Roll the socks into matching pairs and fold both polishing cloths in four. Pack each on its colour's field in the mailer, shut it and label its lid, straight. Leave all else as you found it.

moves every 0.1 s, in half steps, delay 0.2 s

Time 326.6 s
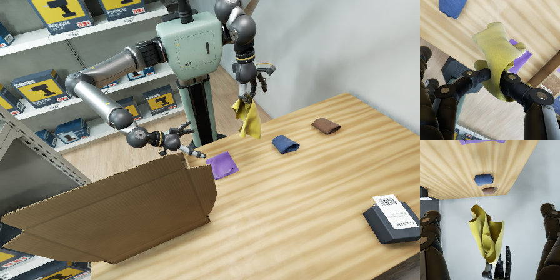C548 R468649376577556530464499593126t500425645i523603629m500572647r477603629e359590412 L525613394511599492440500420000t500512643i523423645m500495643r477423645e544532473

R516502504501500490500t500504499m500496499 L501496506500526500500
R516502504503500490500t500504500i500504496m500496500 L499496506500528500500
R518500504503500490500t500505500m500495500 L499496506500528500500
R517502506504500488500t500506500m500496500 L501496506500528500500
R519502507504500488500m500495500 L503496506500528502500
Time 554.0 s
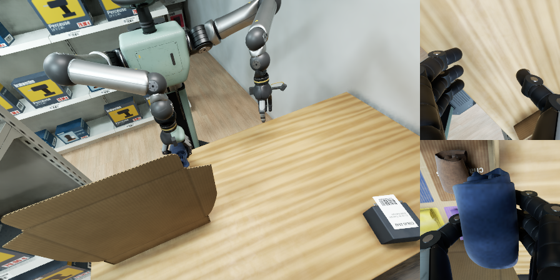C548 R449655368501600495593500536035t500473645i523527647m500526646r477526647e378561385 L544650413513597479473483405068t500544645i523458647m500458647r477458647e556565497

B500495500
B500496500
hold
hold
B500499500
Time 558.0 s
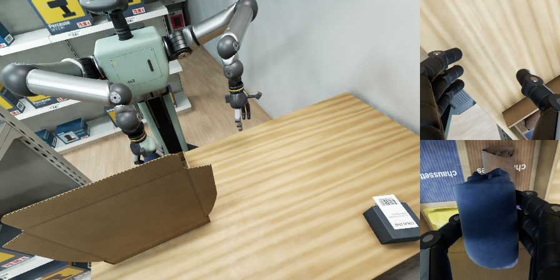C548 R422655358501600495593500536035t500473645i523527647m500526646r477526647e351561375 L518650403512597479472483405068t500544645i523458647m500458647r477458647e529565486

B500493500
B500493500
B500495500
B500496500
hold
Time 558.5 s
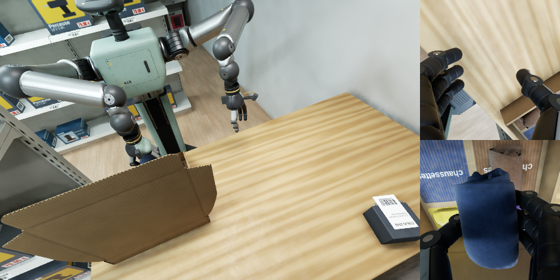C548 R418655356501600495593500536035t500473645i523527647m500526646r477526647e347561374 L514650401512597479472483405068t500544645i523458647m500458647r477458647e525565485

hold
B500498500
B500495500
B500491500
B500488500
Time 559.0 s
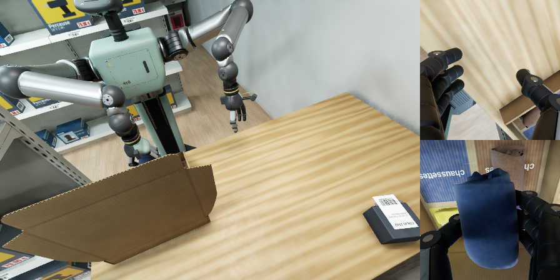C548 R418655356501600495593501536035t500473645i523527647m500526646r477526647e347561373 L513650401512597479472483405068t500544645i523458647m500458647r477458647e525565485

B500486500
B500485499
B500484499
B500485500
B500486500
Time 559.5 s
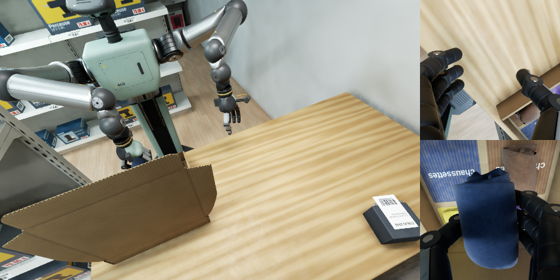C548 R410655353501600495593500536035t500473645i523527647m500526646r477526647e339561371 L505650398512597479472483405068t500544645i523458647m500458647r477458647e517565482

B500488500
B500490500
B500493500
B500496500
hold
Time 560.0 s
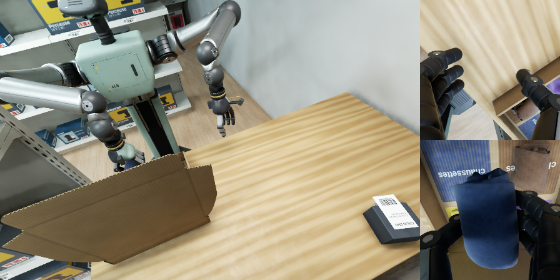C548 R404655351501600495593500536035t500473645i523527647m500526646r477526647e333561368 L500650395513597479472483405068t500544645i523458647m500458647r477458647e511565480

hold
hold
hold
hold
R492508501
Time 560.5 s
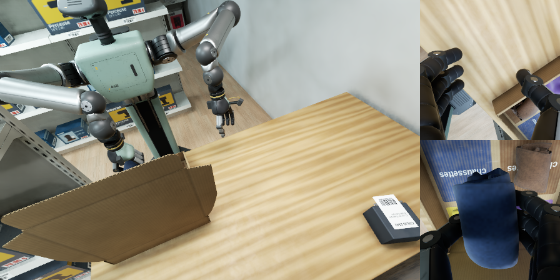C548 R404655351501600495593500536035t500473645i523527647m500526646r477526647e333561368 L500650395512597479472483405068t500544645i523458647m500458647r477458647e511565479

R490518501
R490526501
R492530501
R490532501
R486530498
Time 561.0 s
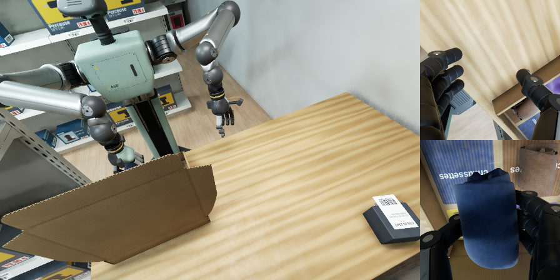C548 R402660350501600495593500536035t500473645i523527647m500526646r477526647e332563367 L499650395512597479472483405068t500544645i523458647m500458647r477458647e511565479

R486532498502500500500
R486534498
R486536498
R486536498
R486538498
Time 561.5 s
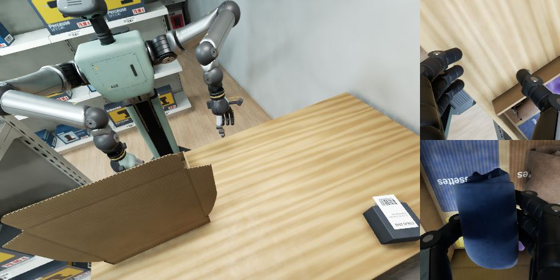C548 R399670350501600496593500536035t500473645i523527647m500526646r477526647e331570365 L499650395512597479472483405068t500544645i523458647m500458647r477458647e511565479

R484542500e499522494
R484540498500500498500e499522494
R486538498e499522494
R486538496
R484538496
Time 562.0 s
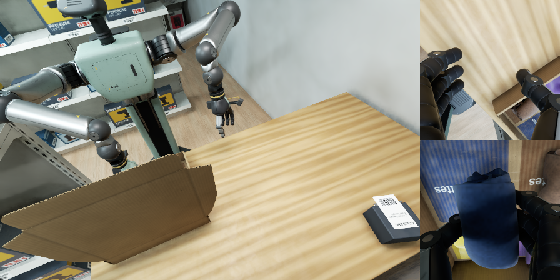C548 R396681349501600497593500536035t500473645i523527647m500526646r477526647e329576363 L499650395512597479472483405068t500544645i523458647m500458647r477458647e511565479

R482536496
R480530495
R475524493
R469520490
R471520492
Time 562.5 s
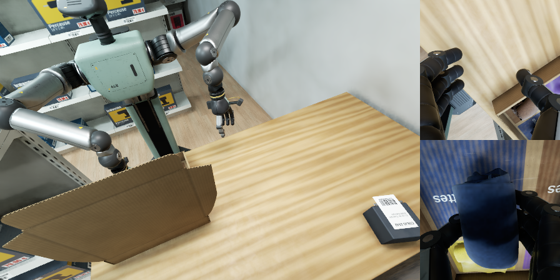C548 R392691347502600497593500536035t500473645i523527647m500526646r477526647e327581361 L499650395512597479472483405068t500544645i523458647m500458647r477458647e511565479

R479520493
R488520496
R496518499500500500500
R500512502t500498500i500501500m500502501r500502500
Rt500494500i500505500m500506501r500506500
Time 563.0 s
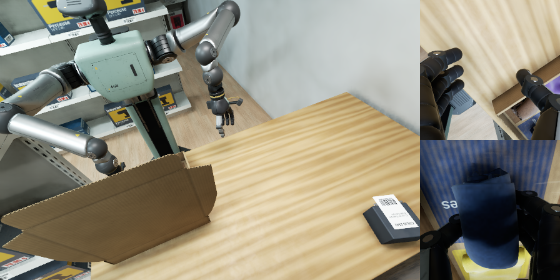C548 R387696345502600497593500536035t500473645i523527647m500526646r477526647e324585361 L499650395512597479472483405068t500544645i523458647m500458647r477458647e511565479

Rt500491500i500508500m500508501r500508500
Rt500492500m500507500r500507500
R498498502
hold
Rt500499500
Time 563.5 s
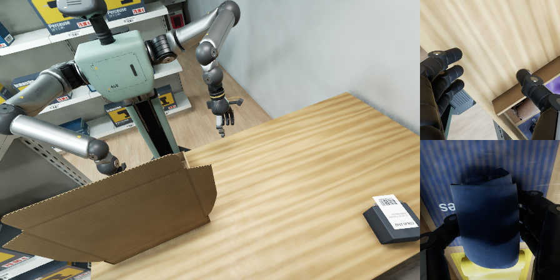C548 R387697345502600497593500536051t500465645i523534647m500534647r477533647e324585361 L499650395512597479472483405068t500544645i523458647m500458647r477458647e511565479

Rt500499500i500501500m500501500r500502500
Rt500496500i500504500m500503500r500504500
hold
R498500502t500497500m500503500
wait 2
Rt500498500i500501500m500502500r500502500
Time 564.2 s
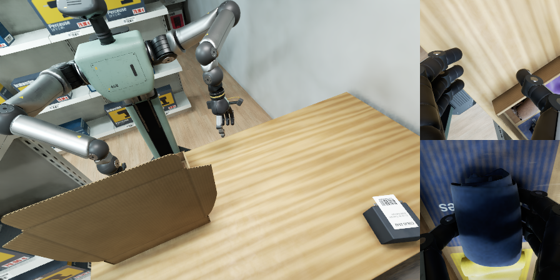C548 R387697346502600497593500536059t500461645i523538647m500538647r477537647e324585361 L499650395512597479472483405068t500544645i523458647m500458647r477458647e511565479

Rt500496500i500504500m500504500r500504500
hold
Ri500503500
Ri500501500m500501500
Rt500496500i500504500m500504500r500504500
Rt500496500
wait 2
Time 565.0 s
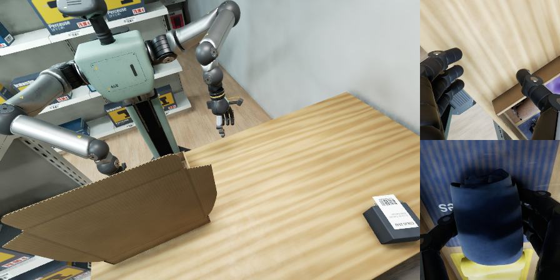C548 R387697346502600497593500536068t500456645i523542647m500542647r477542647e324585361 L499650395512597479472483405068t500544645i523458647m500458647r477458647e511565479

hold
Rt500498500i500501500m500501500r500502500
Rt500496500i500504500m500504500r500504500
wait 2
Ri500501500
Rt500496500i500504500m500504500r500504500
Rt500496500
hold
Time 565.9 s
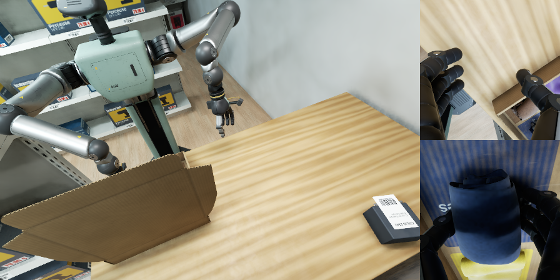C548 R387697346502600497593500536080t500451645i523548647m500548647r477548647e324585361 L499650395512597479472483405068t500544645i523458647m500458647r477458647e511565479

hold
hold
Rt500499500
Rt500496500i500504500m500504500r500504500
hold
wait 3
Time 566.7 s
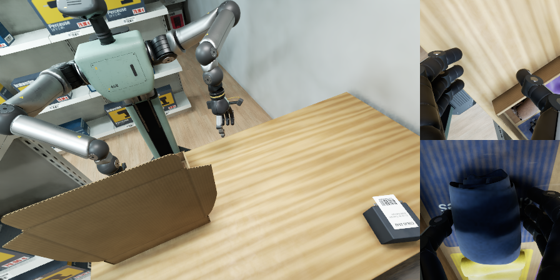C548 R387697346502600497593500536091t500445645i523554647m500554647r477554647e324585361 L499650395512597479472483405068t500544645i523458647m500458647r477458647e511565479

Rt500499500
Rt500496500i500504500m500504500r500504500
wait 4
Rt500499500r500501500
Rt500496500i500503500m500504500r500504500
hold
hold
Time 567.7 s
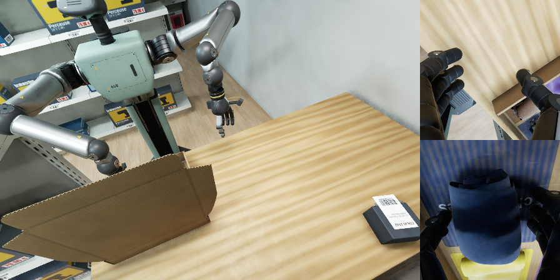C548 R387697346502600497593500536101t500440645i523559647m500558647r477559647e324585361 L499650395512597479472483405068t500544645i523458647m500458647r477458647e511565479

hold
hold
R498496502
R498486502
R498474502i500501500
R498464502e501476504
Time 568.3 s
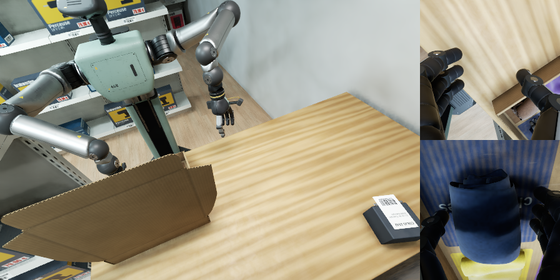C548 R387697346502600497593500536108t500436645i523561647m500562647r477562647e324585361 L499650395512597479472483405068t500544645i523458647m500458647r477458647e511565479

R497462504t500499500i500502500r500501500
R498458502
R498456500t500501500i500500499r500500499
R497458506t500501500r500499500
R499456510498500500500t500502500m500499500
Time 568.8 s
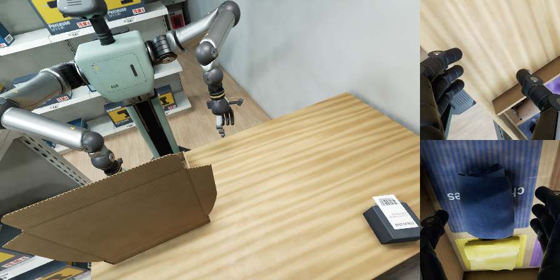C548 R387686346502600497593500536109t500436645i523563647m500562647r477563647e322578362 L499650395512597479472483405068t500544645i523458647m500458647r477458647e511565479

R498456514496500499500m500501500r500499500
R496456518494500497500t500505501i500498501m500498500r500497500
R493456523t500502500r500498500
R495458526496500499500i500497500m500499500e491470509
R494462528t500505501i500496501m500498501r500498501e493470509
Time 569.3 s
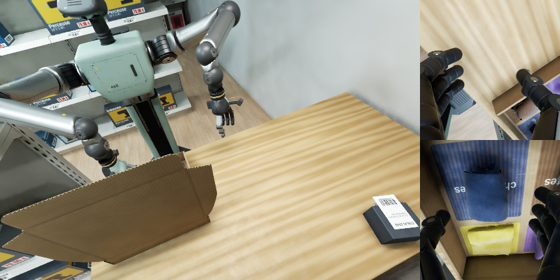C548 R387675349503600493593500536105t500438645i523561647m500562647r477560647e319572363 L499650395512597479472483405068t500544645i523458647m500458647r477458647e511565479

R494466529498500500500t500501500i500498500m500498500r500498500
R494470528498500498500m500499500r500499500
R495476524498500498500t500503500i500499500m500498500r500497500
R494486513t500499499i500500499m500500499r500500499
Rt500501500r500499500
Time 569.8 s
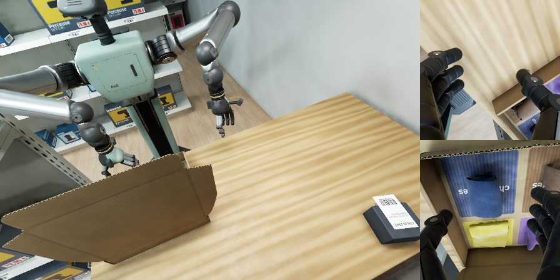C548 R386666356504599491593499536101t500441645i523558647m500559647r477558647e316566366 L499650395512597479472483405068t500544645i523458647m500458647r477458647e511565479

R498498502t500505500i500497500m500498500r500497500
Rt500499500i500501500m500499500r500501500
Ri500501500
hold
R503490504494500499500t500499500i500499500r500499500
R515472510488500496500t500504500i500497500m500498500r500497500
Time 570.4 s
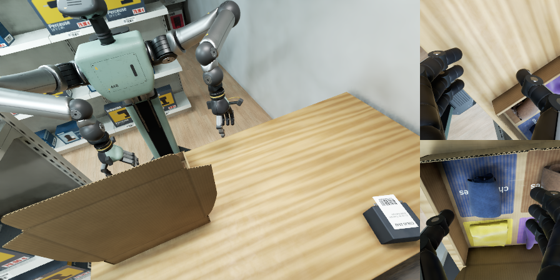C548 R386665357504599491593500536098t500442645i523557647m500558647r477557647e315565366 L499650395512597479472483405068t500544645i523458647m500458647r477458647e511565479

R524454513483500492500t500501500i500498500m500499500r500499500
R531444512477500491500t500504500i500496500m500496500r500496500
R533438510475500491500t500503500i500495500m500495500r500495500e522458519
R533434510475500491500i500495500e523454523
R531430508473500488500t500503500i500496500m500496500r500496500e521456525
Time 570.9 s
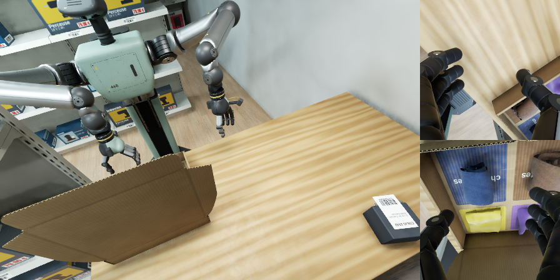C548 R392655359509597476593500536094t500444645i523555646m500555647r477555647e318557369 L499650395512597479472483405068t500544645i523458647m500458647r477458647e511565479

R529426506471500488500m500497500e520450531
R526426503471500488500t500500499i500502500m500501500r500502500e519444537
R524428503471500490500t500499500e522434547
R522430501473500490500t500496500i500505500m500505500r500505500e521436553
R520436499475500491500i500504500e515454542
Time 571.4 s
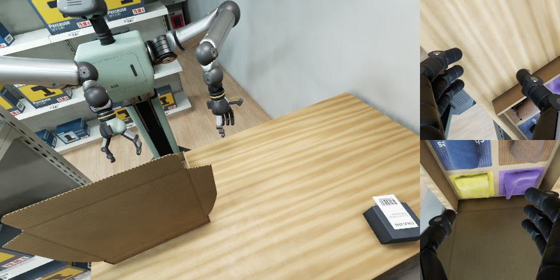C548 R401635359519586452593500536088t500446645i523551647m500551647r477551647e324541379 L499650395512597479472483405068t500544645i523458647m500458647r477458647e511565479

R515442496477500491500t500498500e508470529
R511448495481500491500t500497500i500504500m500504500r500504500e506472529
R504464497487500494500i500503500m500503500r500503500e505474527
R500484498492500497500e504486513
hold
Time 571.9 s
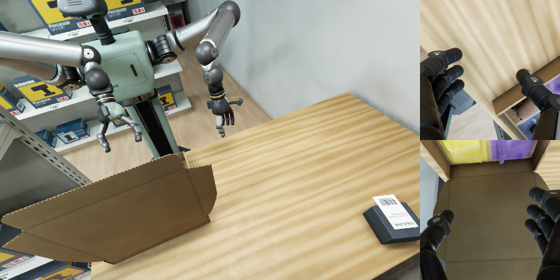C548 R406620358525573436593500536095t500443645i523556647m500556647r477556647e326533388 L499650395512597479472483405068t500544645i523458647m500458647r477458647e511565479

hold
hold
hold
hold
R496498501
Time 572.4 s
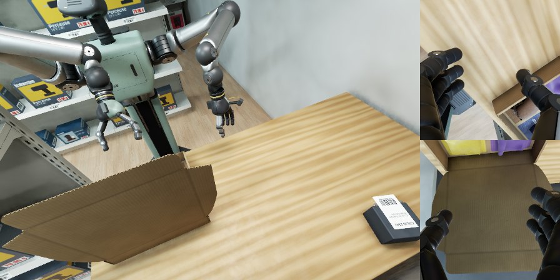C548 R407618358526571434593500536099t500441645i523558647m500558647r477558647e327531390 L499650395512597479472483405068t500544645i523458647m500458647r477458647e511565479

R494498501 B500502500
R490498499 B500503500
R490498499 B500504500
R488498498 B500505500
R484498498 B500507500
R482498496 B500507500
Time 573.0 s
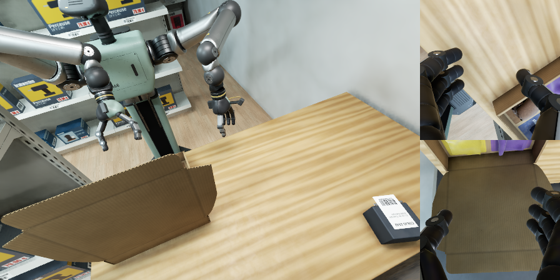C548 R407618358525571434593500536099t500441645i523558647m500558647r477558647e327531390 L501650396512597479472483405068t500544645i523458647m500458647r477458647e512565480

R482500496 B500508500
R478500495 B500509500
R477498493 B500510500
R477498493 B500511500
R475498493 B500513500
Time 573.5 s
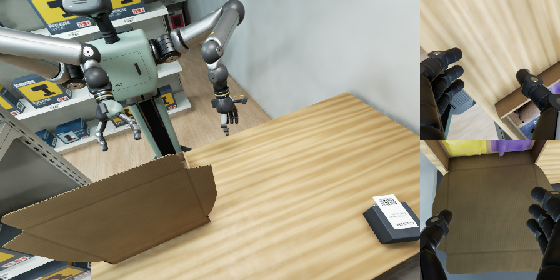C548 R406618358525571434593500536099t500441645i523558647m500558647r477558647e326532391 L505650398512597479472483405068t500544645i523458647m500458647r477458647e517565482

R475498493 B500513500
R473498492 B500514500
R471498492 B500514500
R467498490e466506500 B500515500
R467500490e466506500 B500515500
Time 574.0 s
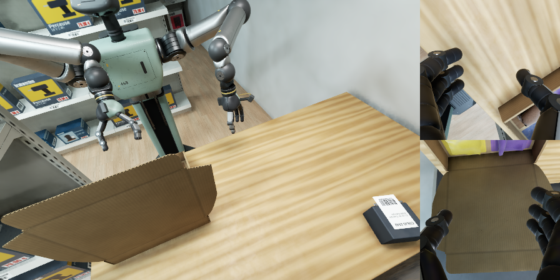C548 R406618358526571434593500536099t500441645i523558647m500558647r477558647e325533392 L511650400512597479472483405068t500544645i523458647m500458647r477458647e522565484

R467500490e464510495 B500516500
R467498490e462512495 B500517500
R467498490e462512497 B500517500
R467498490e462512499 B500516500
R465498489e460514499 B500517501
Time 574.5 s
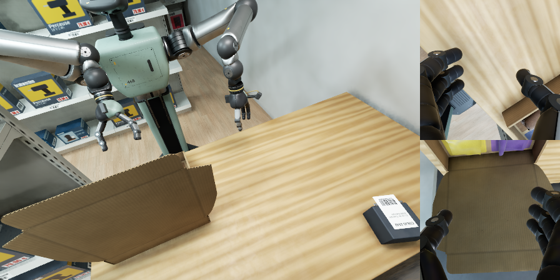C548 R406618358526571434593500536099t500441645i523558647m500558647r477558647e323536395 L520650403512597479472483405068t500544645i523458647m500458647r477458647e532565487

R463500489e460516499 B500517501
R465500489e462516499 B500517500
R467498490 B500517500
R467498490 B500517500
R467498490 B500516500
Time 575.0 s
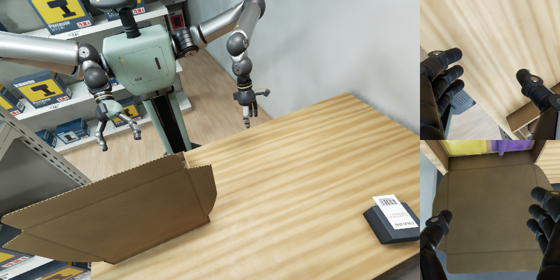C548 R406618358526571434593500536099t500441645i523558647m500558647r477558647e321539398 L528650407512597479472483405068t500544645i523458647m500458647r477458647e539565490

R465498487 B500516500
R467500490 B500516500
R469500490 B500516500
R471498492 B500515500
R471498492 B500514500
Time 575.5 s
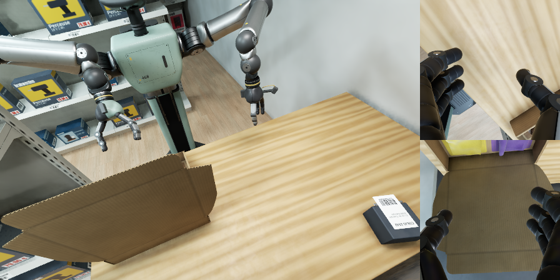C548 R406618358526571434593500536099t500441645i523558647m500558647r477558647e318544402 L536650410512597479472483405068t500544645i523458647m500458647r477458647e547565493

R473498492e471514508 B500514500
R473498492e475514509 B500513500
R477498493e477516505 B500511500
R479500493e477516503 B500511500
R479500493 B500510500
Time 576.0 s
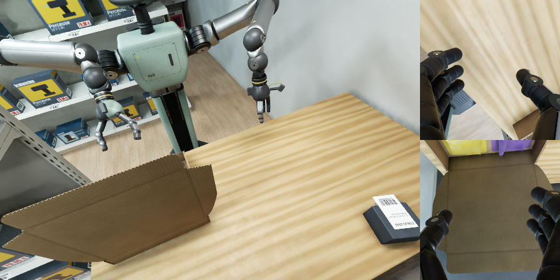C548 R406618358526571434593500536099t500441645i523558647m500558647r477558647e317549407 L543650412512597479472483405068t500544645i523458647m500458647r477458647e554565496

R480500495 B500509500
R484498496 B500508500
R484498498 B500507500
R486498498 B500506500
R488498498 B500505500
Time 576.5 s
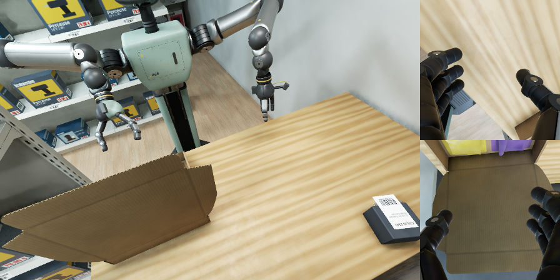C548 R406618357526571434593500536099t500441645i523558647m500558647r477558647e316553410 L548650414512597479472483405068t500544645i523458647m500458647r477458647e559565498

R490498499 B500504500
R494500499 B500503500
hold
hold
hold
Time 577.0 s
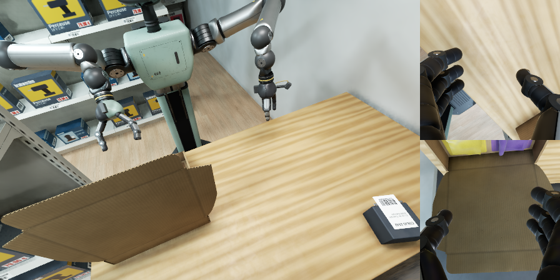C548 R406618358526571434593500536099t500441645i523558647m500558647r477558647e316555412 L550650415512597479472483405068t500544645i523458647m500458647r477458647e562565499

R493500493498498498500i500499500m500499500r500499500 L489494492497496506500
R490502487496496497500t500501500i500498500 L482492484495492509500
R486502482496496497500m500498500 L477490479492488511500
R484502480496496497500t500502500m500499500r500499500 L475490475492488513500t500499500r500501500
R482502480496496497500 L477490475492488515500i500501500m500501500
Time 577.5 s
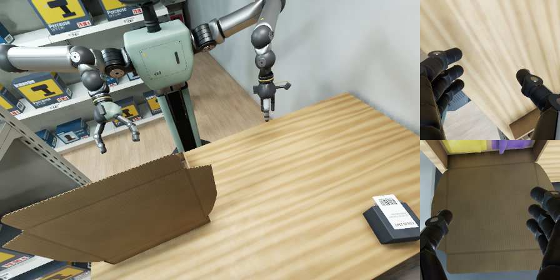C548 R405619355528569433593500538098t500441645i523557647m500557647r477557647e314558413 L548649412509597477477480405068t500544645i523458647m500458647r477458647e562565498

R482502480494496497500t500505500i500497500m500498500r500497500 L475492473490486515500
R484502480495496495500t500502500m500497500e473550503 L473492472490486517500t500497500i500502500m500502500r500502500
R483502478495496495500i500498500m500499500r500499500e473556503 L472492470490486517500t500499500r500501500
R481504473494494497500t500505500i500497500m500497500r500497500 L472490468490484517500t500497500r500502500
R481504473494494497500t500501500i500497500r500497500 L472490468490484517500t500499500i500501500m500501500r500501500
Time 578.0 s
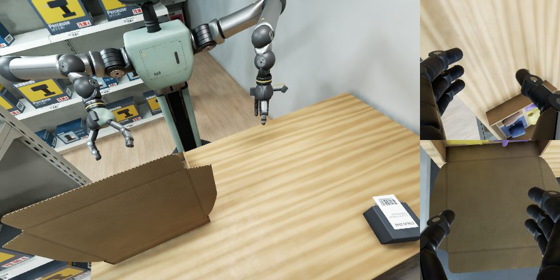C548 R400620348533565432591498542093t500444645i523554647m500555647r477555647e305571415 L540647403497595469495469405065t500542645i523459647m500459647r477459647e562567496

R481504473493494495500t500499500i500499500m500499500r500499500 L472488466489484519500
R482502471493494495500t500503500i500497500m500498500r500497500 L472486466489484521500t500499500i500502500m500501500r500501500
R480504471495494495500t500499500i500498500r500498500 L470486468487482521500t500497500m500502500r500502500
R480504471495494495500t500503500i500496500m500495500r500495500 L470488468487482519500t500499500m500501500r500501500
R480504469493494495500t500504500 L466488465487482521500t500498500m500501500r500501500
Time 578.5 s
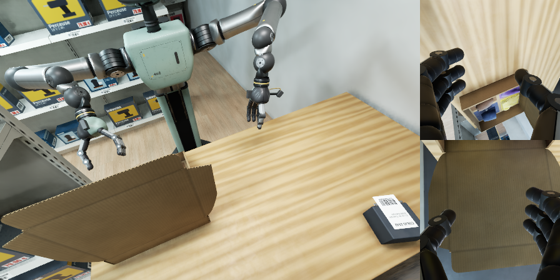C548 R395621340539561430588498547088t500447645i523551646m500552647r477552647e299582419 L532644394487590459516461409063t500541645i523460647m500460647r477460647e562569495

R482504469493494495500t500503500m500499500r500498500 L464488465487482521500t500499500i500502500m500502500r500502500
R480504471493494495500t500506500i500496500m500498500r500497500 L466488463487482521500t500497500
R480502471493492495500t500501500i500497500m500497500r500497500 L467488461487482521500t500499500m500501500r500501500
R480502469493492495500t500503500i500497500m500496500r500496500 L467488461487482523500t500498500m500501500r500501500
R480504467493494495500t500503500i500497500m500495500r500496500 L466488463487482523500i500502500m500502500r500502500
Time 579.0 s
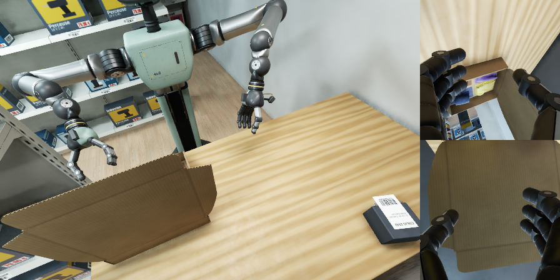C548 R390623331546554430585497553080t500451645i523546646m500548647r477547646e295590424 L522641383479582446539457419059t500539645i523462647m500462647r477462647e563573492

R478504467493494495500 L466488463487480521500t500497500
R478504467493494495500t500503500i500496500m500496500r500496500 L464488463487480521500t500499500r500501500
R478504469495494495500t500503500 L464490463487482523500t500498500r500501500e498510482
R480502471495494495500t500503500i500496500m500496500r500497500 L466492463487482523500t500499500i500502500m500502500r500502500
R480502471493492495500t500503500r500498500 L464490463487482521500t500497500
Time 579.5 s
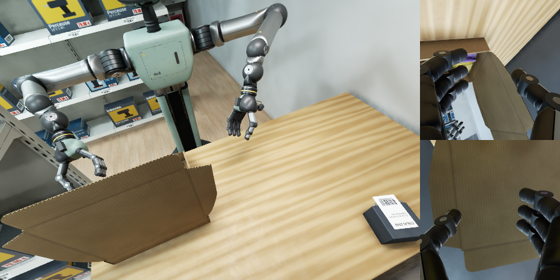C548 R384624321552548429582497558072t500454645i523542646m500543647r477542646e293593426 L513638372474570433562459433056t500537645i523464647m500464647r477464647e563576488

R480504469493492495500t500504500i500497500m500496500r500497500 L464488463487480521500t500499500
R480504469492494497500t500504500 L464488463487482521500t500498500
R480506471492494497500t500502500m500499500 L466490463487482521500t500499500i500502500m500502500r500502500
R482504471493494495500t500506499i500496500m500497500r500496500 L466490463487482521500
R484504472495494495500t500502500i500497500r500497500 L468492468487482521500e489512464
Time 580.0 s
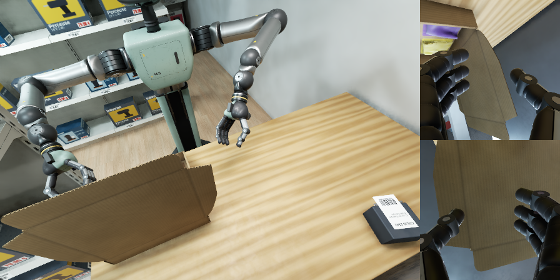C548 R379626312558541430577498563063t500458645i523539646m500539647r477539646e294594426 L503635360474557422580466450052t500535645i523466647m500465647r477465647e561580480

R482502471495494495500t500501500i500499500m500499500r500499500 L468492468487482519500
R482502471495494495500t500504500i500498500m500497500r500498500 L468490468487482519500t500499500i500501500m500502500r500502500
R484502472492494497500t500501500m500499500 L470490468487484519500t500496499i500502499
R486502472492496497500t500505500i500496500m500496500r500496500 L472490470489484519500t500498500i500502500
R483502474495496495500t500503500i500498500m500498500r500498500 L474490470490484517500t500497500m500502500r500502500
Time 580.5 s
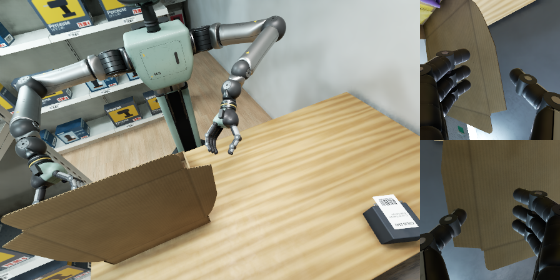C548 R374627304564535432573498568057t500461645i523536647m500536647r477536647e295593423 L494633350479543412592478467049t500534645i523467647m500467647r477468647e558584470

R485502476495494495500t500507500i500497500m500496500r500497500 L472488470490486517500t500499500r500501500
R487500478494494497500t500502500m500498500e511502479 L471490472490486515500
R486500480496496497500t500502500i500499500r500499500 L475492475490486515500
R488502480496496497500t500505499i500496500m500497500r500496500 L479492477490486515500i500501500r500501500e478512465
R488500480494496497500t500503500i500497500r500497500 L479490479492488513500
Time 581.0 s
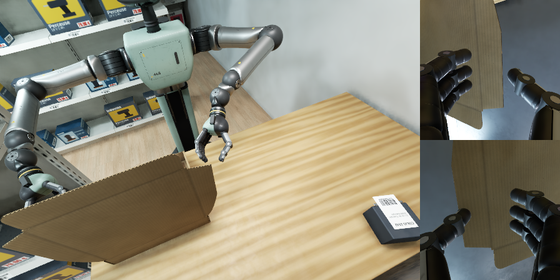C548 R370628297568530433570499571050t500466645i523533647m500533647r477533647e297593419 L487630342485534407597489480045t500532645i523469647m500469647r477469647e554587462

R488502484494498497500i500498500m500498500r500498500 L479490479492488513500i500501500m500501500
R490502487496498497500t500506499i500497499m500496499r500497499 L480492481492490511500
R493500493t500499500i500499500m500499500r500499500 L489494491495494505500
Rt500499500 L498496500
hold
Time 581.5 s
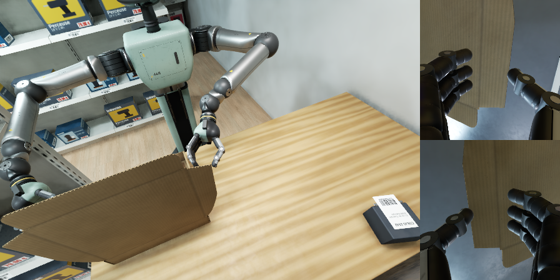C548 R366629291571526434568500573042t500470645i523530646m500530646r477530646e300593415 L481629336492526404600499491045t500532645i523469647m500470647r477469647e549591454

hold
hold
R502498502
R504498503
R507496505 L502498500
L504498503
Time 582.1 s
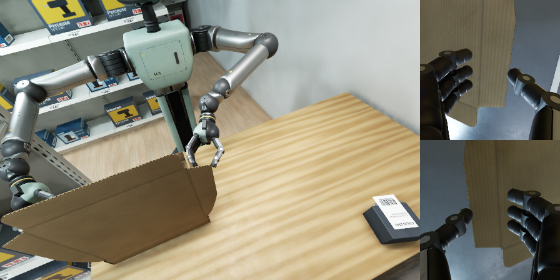C548 R366629291571526434568500573044t500469645i523530647m500530647r477530647e300593415 L481628336492526404600500492044t500532645i523470647m500470647r477469647e548591453

hold
hold
hold
R508498487 L508498487
R514498472500498500500 L514498472
